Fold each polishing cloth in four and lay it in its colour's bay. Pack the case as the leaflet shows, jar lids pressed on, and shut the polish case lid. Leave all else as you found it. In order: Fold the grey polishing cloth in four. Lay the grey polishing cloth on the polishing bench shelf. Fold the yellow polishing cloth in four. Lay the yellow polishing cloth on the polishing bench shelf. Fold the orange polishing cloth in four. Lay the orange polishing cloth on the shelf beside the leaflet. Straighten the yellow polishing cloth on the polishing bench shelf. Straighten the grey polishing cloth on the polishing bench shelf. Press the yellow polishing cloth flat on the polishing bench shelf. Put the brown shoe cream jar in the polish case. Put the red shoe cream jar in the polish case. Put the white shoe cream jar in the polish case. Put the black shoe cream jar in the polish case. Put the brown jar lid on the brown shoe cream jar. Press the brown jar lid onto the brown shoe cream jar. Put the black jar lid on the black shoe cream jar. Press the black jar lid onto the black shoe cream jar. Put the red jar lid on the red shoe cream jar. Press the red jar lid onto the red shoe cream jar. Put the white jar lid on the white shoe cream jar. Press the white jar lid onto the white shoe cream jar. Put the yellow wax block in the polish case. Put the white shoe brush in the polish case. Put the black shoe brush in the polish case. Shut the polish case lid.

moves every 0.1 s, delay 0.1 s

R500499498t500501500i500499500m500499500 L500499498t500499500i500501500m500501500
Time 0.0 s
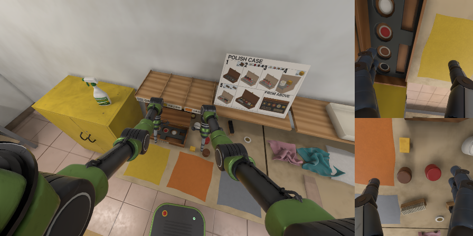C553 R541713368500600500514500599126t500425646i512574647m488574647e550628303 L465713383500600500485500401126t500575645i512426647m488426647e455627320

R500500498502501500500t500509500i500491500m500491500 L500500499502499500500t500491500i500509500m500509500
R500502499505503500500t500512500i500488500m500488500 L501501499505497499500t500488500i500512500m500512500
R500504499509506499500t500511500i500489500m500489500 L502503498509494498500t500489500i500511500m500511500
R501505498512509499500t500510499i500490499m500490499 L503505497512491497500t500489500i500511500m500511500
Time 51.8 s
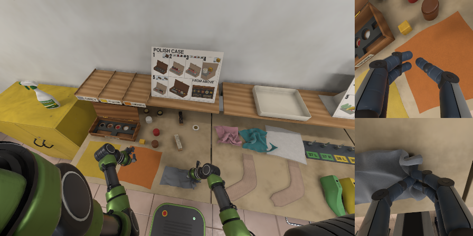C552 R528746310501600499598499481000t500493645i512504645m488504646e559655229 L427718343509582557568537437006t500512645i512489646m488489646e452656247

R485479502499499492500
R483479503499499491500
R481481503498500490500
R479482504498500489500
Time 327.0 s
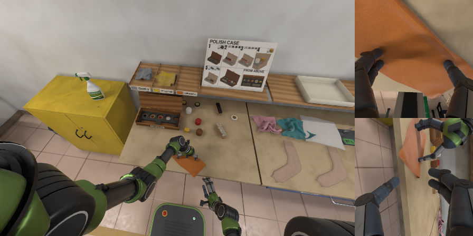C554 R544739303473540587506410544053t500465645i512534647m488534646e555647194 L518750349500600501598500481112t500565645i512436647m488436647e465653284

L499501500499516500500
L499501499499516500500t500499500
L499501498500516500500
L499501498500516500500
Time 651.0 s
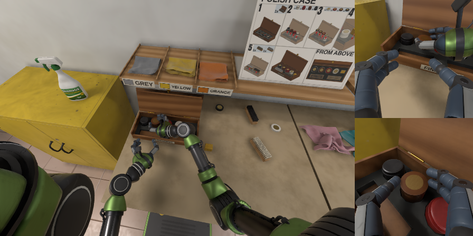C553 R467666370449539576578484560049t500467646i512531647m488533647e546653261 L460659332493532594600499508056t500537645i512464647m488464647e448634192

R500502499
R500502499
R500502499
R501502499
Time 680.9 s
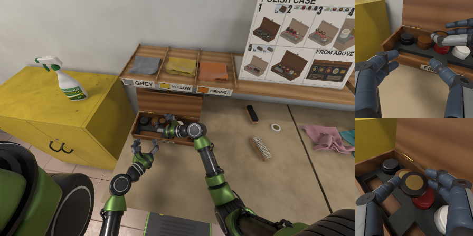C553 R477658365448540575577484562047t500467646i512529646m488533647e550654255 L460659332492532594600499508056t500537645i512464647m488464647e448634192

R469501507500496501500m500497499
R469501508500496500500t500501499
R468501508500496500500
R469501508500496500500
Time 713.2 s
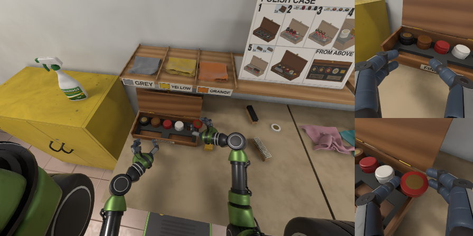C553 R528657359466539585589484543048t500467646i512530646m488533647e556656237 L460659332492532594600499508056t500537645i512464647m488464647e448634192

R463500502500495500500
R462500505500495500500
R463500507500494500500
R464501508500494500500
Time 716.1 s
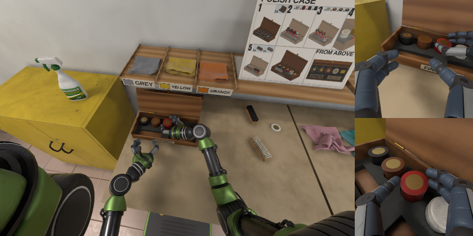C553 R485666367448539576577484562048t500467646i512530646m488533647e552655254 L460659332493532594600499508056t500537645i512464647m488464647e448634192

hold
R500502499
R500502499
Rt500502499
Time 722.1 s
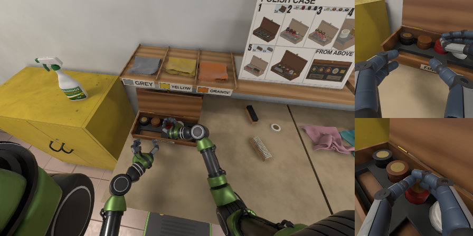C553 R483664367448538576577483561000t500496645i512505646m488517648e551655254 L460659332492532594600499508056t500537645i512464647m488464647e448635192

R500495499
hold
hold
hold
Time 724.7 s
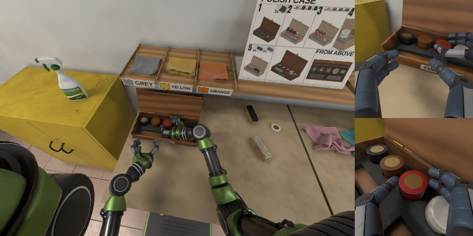C553 R485668368448539576577484562052t500465646i512534647m488534647e552655254 L460659332493532594600499508056t500537645i512464647m488464647e448634192

Rt500507498i500495499m500496499
Rt500512497i500491498m500491498
hold
Rt500509499i500494499m500490499
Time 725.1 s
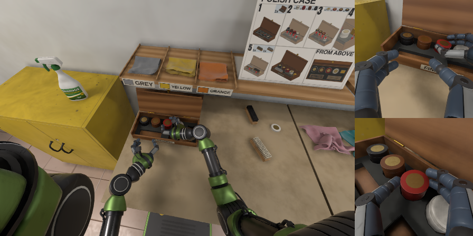C553 R485668367448539576577484561045t500469644i512528645m488533646e552655254 L460659332492532594600499508056t500537645i512464647m488464647e448634192

R500498500t500504500i500500501m500493500
R500497500t500499501i500505501m500498500
R500496500
R500496499t500499501i500505501
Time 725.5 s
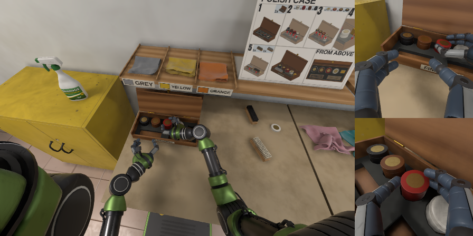C553 R485668368448539576577484561046t500468645i512528646m488534647e552655254 L460659332493532594600499508056t500537645i512464647m488464647e448634192

R500495499m500498500
Rt500501500i500501501m500497500
R500496499t500503499i500499500
hold
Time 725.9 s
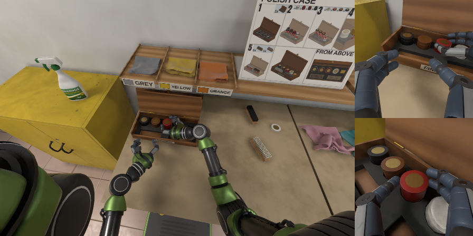C553 R485667368448539576577484561049t500466646i512531647m488533647e552655254 L460659332492532594600499508056t500537645i512464647m488464647e448634192

hold
Rt500501500
Ri500501500
hold
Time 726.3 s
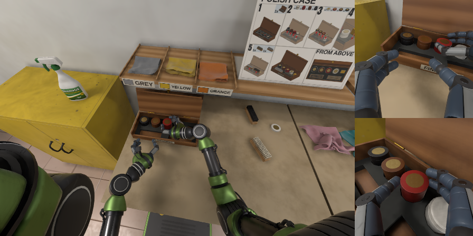C553 R485666367448539576577484561048t500467645i512530647m488533647e552655254 L460659332492532594600499508056t500537645i512464647m488464647e448634192

R501500499m500498500
R501501499
R501503499m500497500
R501504499t500502500i500499500m500497499
R500505499
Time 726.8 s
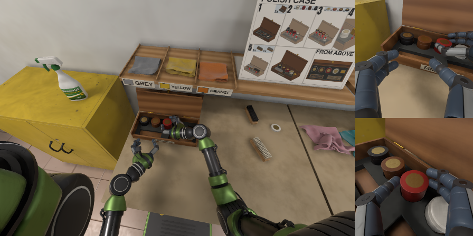C553 R485667367448539576577484562048t500467646i512531647m488533647e552655254 L460659332492532594600499508056t500537645i512464647m488464647e448634192

hold
hold
Rm500498500
Rt500501500i500501500
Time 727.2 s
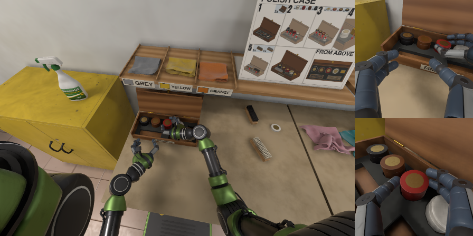C553 R485668367448539576577484561048t500467646i512530647m488533646e552655254 L460659332492532594600499508056t500537645i512464647m488464647e448634192

R500500500
hold
Rm500498500
Rm500499500
Rt500499500m500501500
Rt500498500i500502500m500503500
Rt500496500i500504500m500504500
Rt500496500i500505500m500504500
Rt500496500i500505500m500502500
Rt500498500
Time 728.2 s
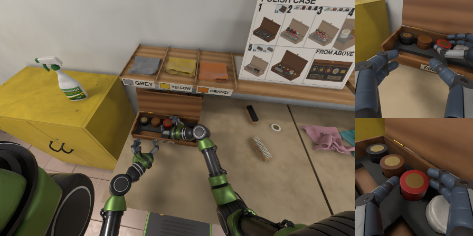C553 R485668368448539576577484561054t500464646i512534647m488537647e552655254 L460659332493532594600499508056t500537645i512464647m488464647e448634192

hold
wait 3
R500493499
R500486499
R501480499
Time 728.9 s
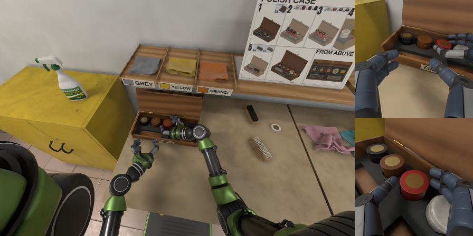C553 R485668368448539576577484561058t500462646i512537646m488537647e552655254 L460659332493532594600499508056t500537645i512464647m488464647e448634192

R502479498
R510482495500501500500
R520486491500503500500
R533489487500505500500
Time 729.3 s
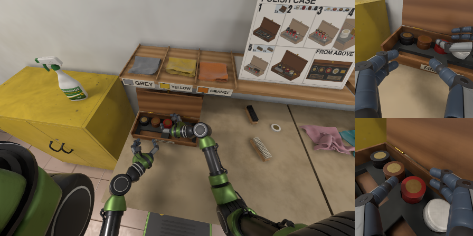C553 R486662367448539576577484561058t500462646i512537646m488537647e552655255 L460659332493532594600499508056t500537645i512464647m488464647e448634192

R542490484500506500500
R548492484500507500500
R551493486501508500500
R551495488501509500500
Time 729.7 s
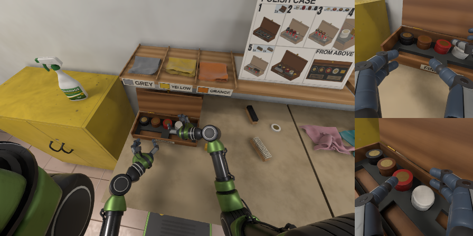C553 R498658363453539579581484557058t500462646i512537646m488537647e555656247 L460659332493532594600499508056t500537645i512464647m488464647e448634192

R551496490500509500500
R552497491500509500500
R553498491500509500500
R554498491500510500500
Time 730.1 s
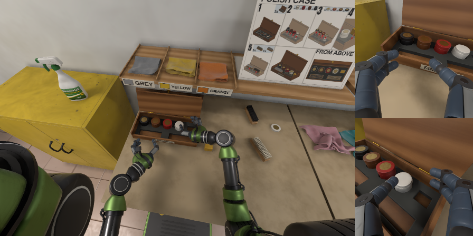C553 R515657360460539583586484549058t500462646i512537646m488537647e556656240 L460659332493532594600499508056t500537645i512464647m488464647e448634192

R554497491500510500500
R554498493500510500500
R554499495500510499500
R555500496500510499500
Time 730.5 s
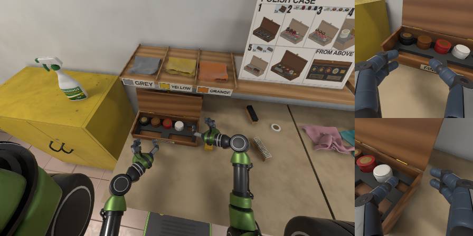C553 R533656357469539587591485539058t500462646i512537646m488537647e556656234 L460659332493532594600499508056t500537645i512464647m488464647e448635192

R556500497500510500500
R555500499500510500500
R554501500500510500500
R554502501500510500500
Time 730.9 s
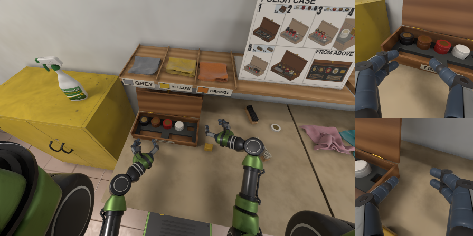C553 R549657357477539589594485531058t500462646i512537646m488537647e555656233 L460659332493532594600499508056t500537645i512464647m488464647e448635192

R555502501500510500500
R556502502500510499500
R556502502500510499500
R556502502500510499500
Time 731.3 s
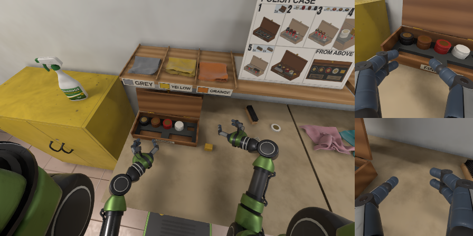C553 R569657357488539591597485520058t500462646i512537646m488537647e556656236 L460659332493532594600499508056t500537645i512464647m488464647e448635192

R555502502500510500500
R554503502500510500500
R554504502500510500500
R553505502500510500500
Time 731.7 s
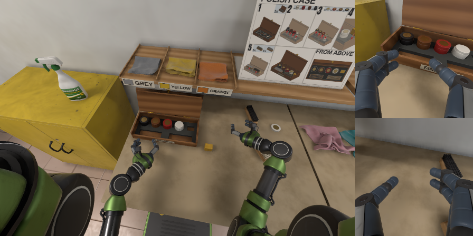C553 R587658358498539592598485509058t500462646i512537646m488537647e559656240 L460659332493532594600499508056t500537645i512464647m488464647e448635192

R553505502500510500500
R553505503500510499500
R553505505500509499500
R553506505500509500500
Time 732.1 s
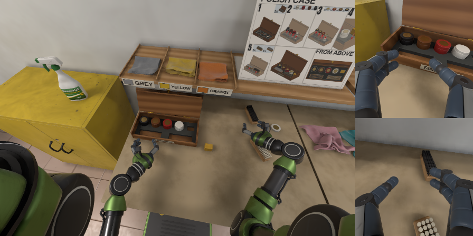C553 R602660359506539592599485500058t500462646i512537646m488537647e563656245 L460659332493532594600500508056t500537645i512464647m488464647e448634192

R554507505500509500500
R554508505500509500500
R553510505500509500500
R552512506500509500500
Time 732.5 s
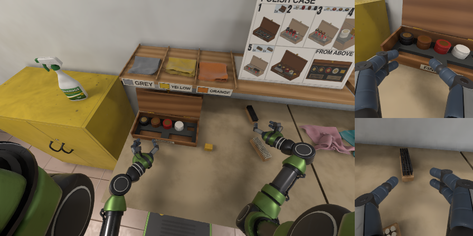C553 R622662361516539591598485489058t500462646i512537646m488537647e570655250 L460659332493532594600500508056t500537645i512464647m488464647e448634192

R551515507500508499500
R549518509500508499500
R546521510499507500500
R538519509499506500500
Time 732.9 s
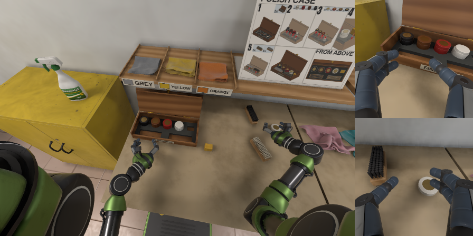C553 R639667364524538589597484481058t500462646i512537646m488537647e578652255 L460659332493532594600500508056t500537645i512464647m488464647e448634192

R529515507
R517509504
hold
hold
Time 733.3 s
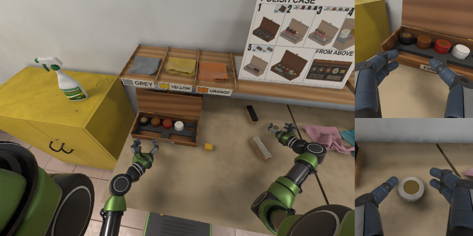C553 R650673367528539588596485476058t500462646i512537646m488537647e584649259 L460659332492532594600500508056t500537645i512464647m488464647e448634192

hold
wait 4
R498498500
hold
hold
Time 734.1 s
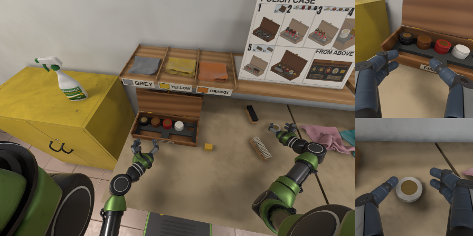C553 R651673367529539587596484476058t500462646i512537646m488537647e584649260 L460659332492532594600500508056t500537645i512464647m488464647e448634192

R499499499
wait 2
R497500499
R495501499
R493502500
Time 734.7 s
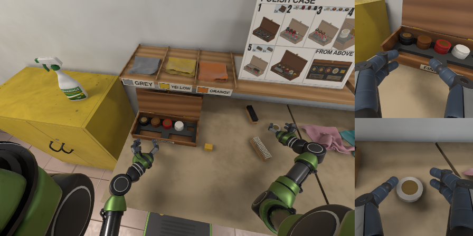C553 R650673367529539587596484476058t500462646i512537646m488537647e584649260 L460659332492532594600500508056t500537645i512464647m488464647e448634192

R493502500
R495503500
R497503499
R498504499
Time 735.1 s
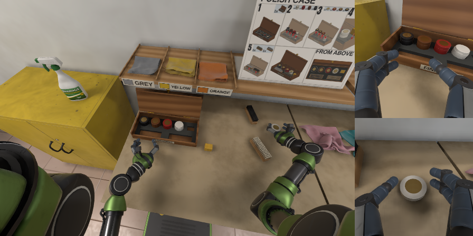C553 R648674367529539587596484476058t500462646i512537646m488537647e583650259 L460659332492532594600500508056t500537645i512464647m488464647e448634192

R499504499
R499505499
R499504499
hold
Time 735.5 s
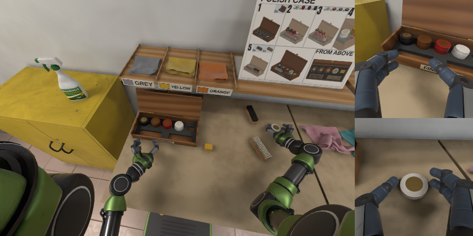C553 R648676367529539587596484476058t500462646i512537646m488537647e583650259 L460659332492532594600500508056t500537645i512464647m488464647e448634192

R499501499
hold
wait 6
Rt500505500i500495500m500495500
hold
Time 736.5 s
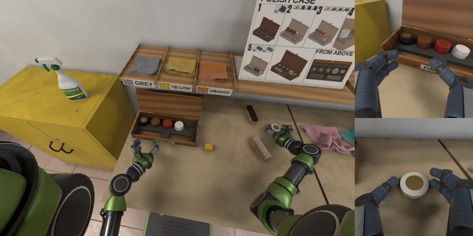C553 R648677367529539587596484476058t500462646i512537646m488537647e583650259 L460659332492532594600500508056t500537645i512464647m488464647e448635192

Rm500495500
Rt500503499
Rt500506498i500496499m500495499
hold
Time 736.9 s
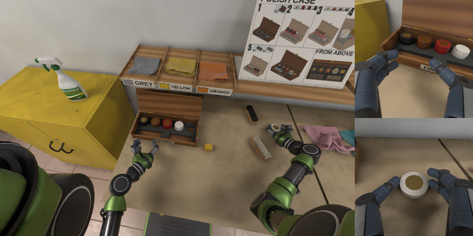C553 R648677367529539587596484476050t500466646i512532647m488533647e583650259 L460659332492532594600500508056t500537645i512464647m488464647e448634192

Rt500505499i500496499m500494499
Rt500504500
R499499499i500499500
Rt500503500m500495499
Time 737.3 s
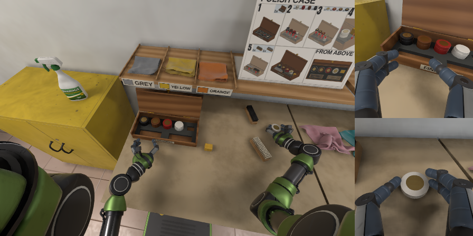C553 R648677367529539587596484476046t500468645i512529646m488534647e583650259 L460659332492532594600500508056t500537645i512464647m488464647e448634192

Rt500502500i500501501m500496500
Rt500501500
Ri500502501m500497500
R500500499t500501500
R500501500
R500502500t500501500i500501500
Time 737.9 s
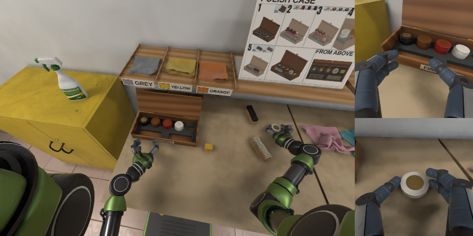C553 R648677367529539587596484476048t500467645i512530647m488534647e583650259 L460659332492532594600500508056t500537645i512464647m488464647e448634192

hold
Rm500498500
Rt500501500
hold
Rm500497499
Rm500496499
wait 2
R499500500
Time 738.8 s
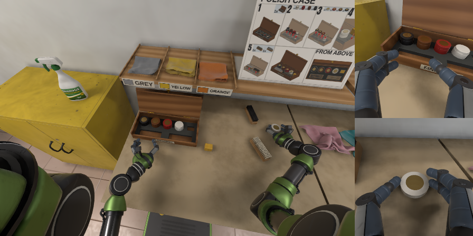C553 R648677367528539588596485476048t500467645i512531647m488534647e583650259 L460659332492532594600500508056t500537645i512464647m488464647e448635192

R499497499i500499500
R498494498
R498491498
R498489497
R498490497
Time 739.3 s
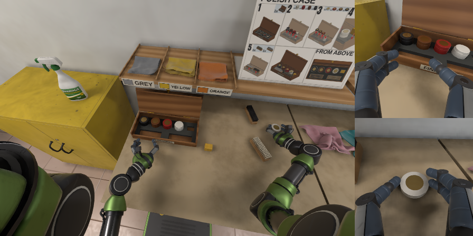C553 R648676367529539587596484476048t500467646i512530647m488534647e582650259 L460659332492532594600500508056t500537645i512464647m488464647e448634192

R498491498i500501500m500497500
R499493499
Rt500501500m500498500
hold
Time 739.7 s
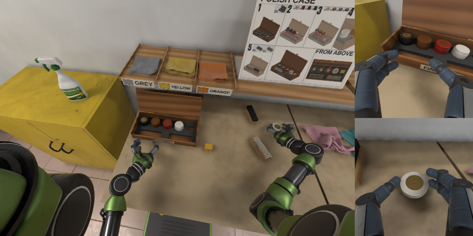C553 R648673366529539587596484476048t500467646i512531647m488534647e582650258 L460659332492532594600500508056t500537645i512464647m488464647e448634192

Rm500497500
Rt500502500
Ri500499500
hold
R496496498
R490492495500499500500i500501500
R483487493500498500500t500501500i500501500
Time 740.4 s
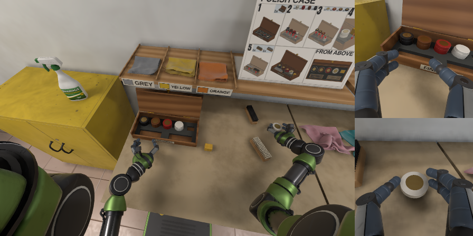C553 R648673366529539587596484476048t500467646i512530647m488534647e582650258 L460659332492532594600500508056t500537645i512464647m488464647e448634192

R477482490501497500500
R471480489501496500500
R467480489500495500500
R465483490500494500500m500498500
